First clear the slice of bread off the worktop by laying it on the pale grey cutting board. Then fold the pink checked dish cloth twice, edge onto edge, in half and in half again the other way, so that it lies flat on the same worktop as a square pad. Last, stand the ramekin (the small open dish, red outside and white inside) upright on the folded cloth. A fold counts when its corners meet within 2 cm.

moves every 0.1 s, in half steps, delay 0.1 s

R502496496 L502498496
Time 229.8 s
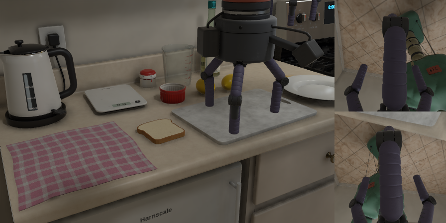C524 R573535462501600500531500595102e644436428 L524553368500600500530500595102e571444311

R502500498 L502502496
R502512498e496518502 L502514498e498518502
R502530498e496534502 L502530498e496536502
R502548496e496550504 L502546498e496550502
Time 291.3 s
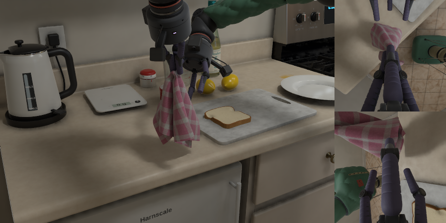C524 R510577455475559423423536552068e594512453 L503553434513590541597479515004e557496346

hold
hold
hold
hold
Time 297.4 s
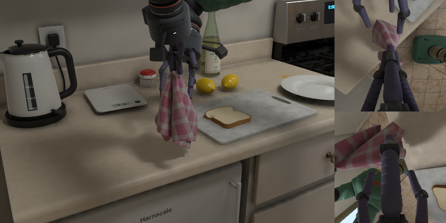C524 R506574451487576436452551571079e589508446 L503553434513590541597479515004e557496346

hold
hold
hold
hold
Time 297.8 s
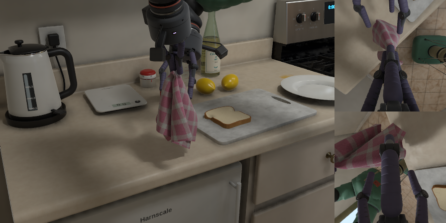C524 R506574451487576436452551571079e589508446 L503553434513590541597479515004e557496346

hold
hold
hold
hold
hold
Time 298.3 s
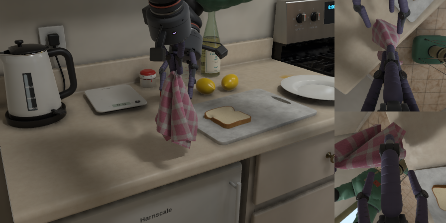C524 R506574451487576436452551571079e589508446 L503553434513590541597479515004e557496346

hold
hold
hold
hold
hold
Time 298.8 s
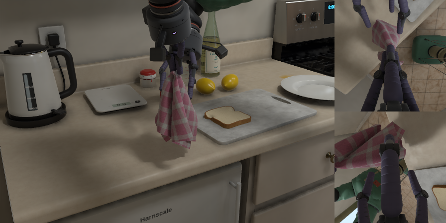C524 R506574451487576436452551571079e589508446 L503553434513590541597479515004e557496346

hold
hold
hold
hold
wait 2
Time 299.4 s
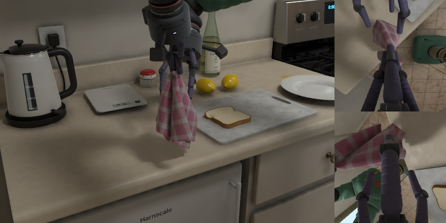C524 R506574451487576436452551571079e589508446 L503553434513590541597479515004e557496346

hold
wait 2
R501496492507496495496
R497498488513494491492
R496498483517490488500
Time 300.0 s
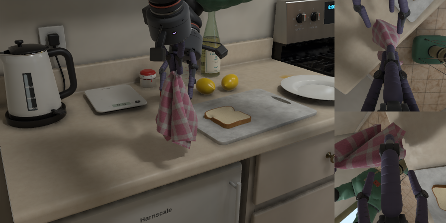C524 R506574451489577438452551571079e587508445 L503553434513590541597479515004e557496346

R498498484517490488500
R501498488
R503496494507498495500
R504496496502500498500
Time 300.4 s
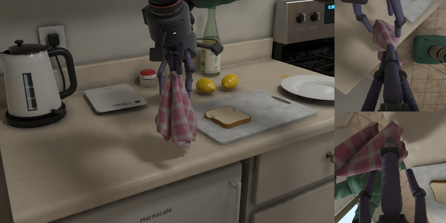C524 R505574449497583444451548573071e584509442 L503553434513590541597479515004e557496346

R502496496500500500484
hold
hold
hold
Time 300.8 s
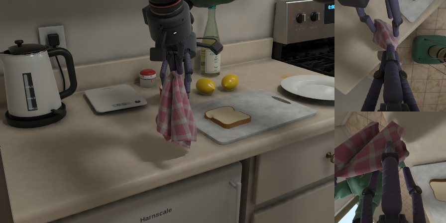C524 R505574449497583444452548573054e584509442 L503553434513590541597479515004e557496346

hold
hold
hold
hold
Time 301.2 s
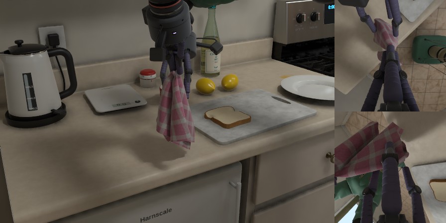C524 R505574449497583444452548573054e584509442 L503553434513590541597479515004e557496346

hold
hold
hold
hold
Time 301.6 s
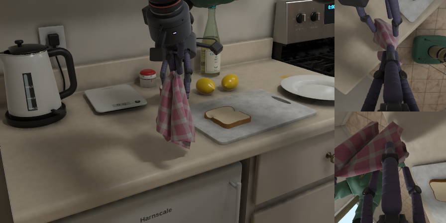C524 R505574449497583444452548573054e584509442 L503553434513590541597479515004e557496346

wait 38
R504496496500500500490
R502496496500500500490
R502496496500500500490
hold
R502498496502500500492
hold
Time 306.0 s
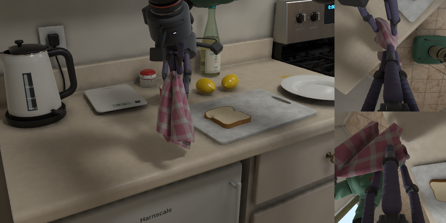C524 R505574449498583444452548573042e584509442 L503553434513590541597479515004e557496346

hold
R504496496500500500500
hold
hold
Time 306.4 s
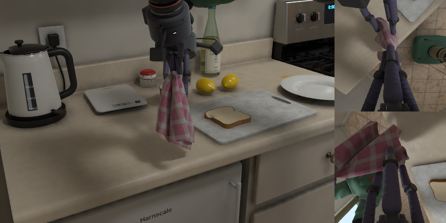C524 R506574449498583445452547574038e584509442 L503553434513590541597479515004e557496346

hold
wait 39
R502496496500500500490
R502496496500500500490
R502496496500500500490
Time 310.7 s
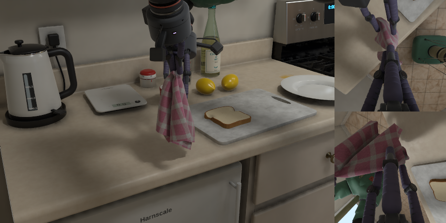C524 R506574449498583445452548573038e584509442 L503553434513590541597479515004e557496346

hold
R502496498500500500490
hold
hold
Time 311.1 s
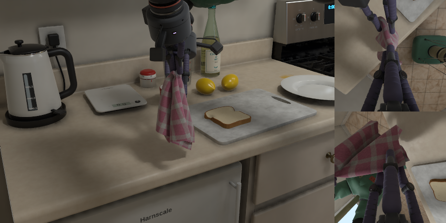C524 R506574449498583444452548573025e584509442 L503553434513590541597479515004e557496346

hold
hold
hold
hold
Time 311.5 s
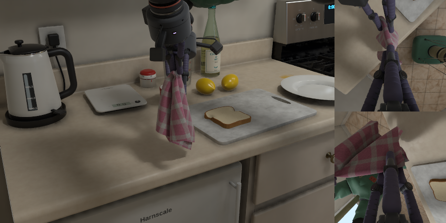C524 R506574450498583444452548573022e584509442 L503553434513590541597479515004e557496346

hold
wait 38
R502496496500500500490
R502496496500500500490
R502496496500500500490
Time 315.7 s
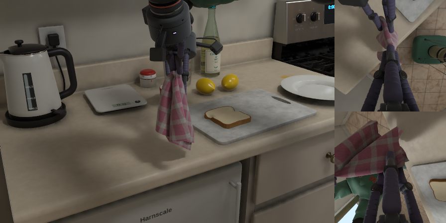C524 R505574450498583444452548573020e584509442 L503553434513590541597479515004e557496346

R502496496500500500490
R502496496502500500497
hold
hold
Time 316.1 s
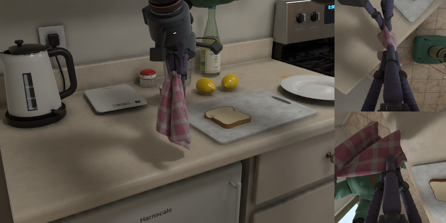C524 R505574449498583445452547574008e584509442 L503553434513590541597479515004e557496346

hold
R504498496500500500495
hold
hold
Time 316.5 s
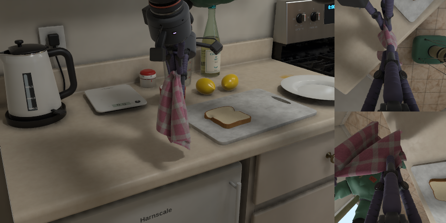C524 R506574449498583445452548574007e584509442 L503553434513590541597479515004e557496346

R502496496
hold
hold
hold
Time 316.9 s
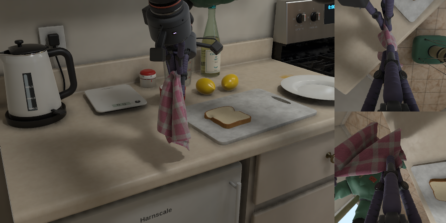C524 R506574449498583445452548574006e584509442 L503553434513590541597479515004e557496346

hold
hold
hold
hold
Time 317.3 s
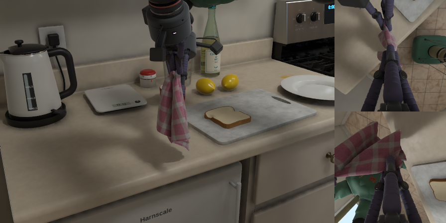C524 R506574449498583445452548574006e584509442 L503553434513590541597479515004e557496346

hold
hold
hold
hold
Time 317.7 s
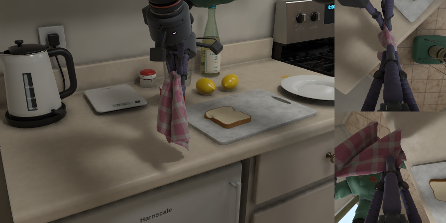C524 R506574449498583445452548574006e584509442 L503553434513590541597479515004e557496346

hold
R500496498502498502500 L502498496500498500500
R488494499512494505500 L495500491502486500500
R474490501521488510500 L487504489506474503500
R466488502529482515500 L481506486508466503500
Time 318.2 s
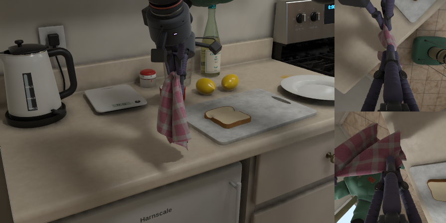C524 R503574450497586449448542574006e583509441 L502554434510590543595479522004e558494344

R462488502533480516500 L481508486510464503500
R459490504533482516500 L483510490510464503500
R460492502533482516500 L483512490510464505500
R460494500532482518500 L481514490508464505500
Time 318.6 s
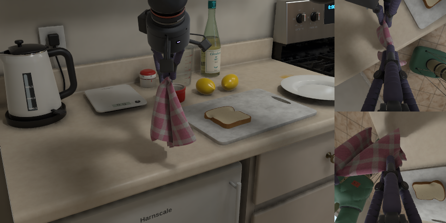C524 R496572451495593464437525574006e580508437 L499556432500588548590479539004e559490340

R460492498532480518500 L479516488508464505500
R458492494532480518500 L481516488510464503500
R457492491533480516500 L481518488510464503500
R457494489533482516500 L479520488510464503500
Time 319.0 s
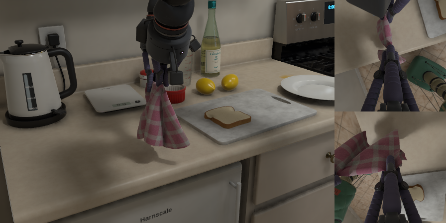C524 R487572451487598484426501567006e578505431 L494560431485584551578478559004e560486336

R459496490533482516500 L477520488508464505500
R459498488532482518500 L477524488508464505500
R463498490530482517500 L479522488508464505500
R475496491521488512500 L487516491506476503500
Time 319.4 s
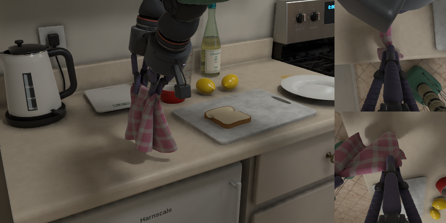C524 R479572450479598502420482557006e577502426 L490565429472581551563477574004e561485335

R488496495
hold
L502498498500498500500
hold
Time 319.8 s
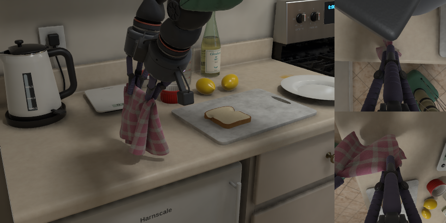C524 R477572450476597505419477554006e577502425 L489566429469581550560476576004e561486335

hold
hold
L502496496
hold
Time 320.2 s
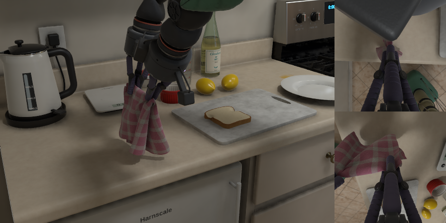C524 R477571450476597505419477554006e578502425 L489566429468581550559476577004e561486335

hold
R504496498
hold
hold
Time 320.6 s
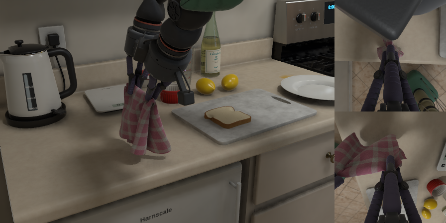C524 R478571450476597505419477554006e578501425 L489566429468581550560476577004e561486335

hold
hold
R508518501500498504500 L506518501497500506500
R515536506497500508500 L511538507493500511500
R530546521495500512500 L526548521490500515500
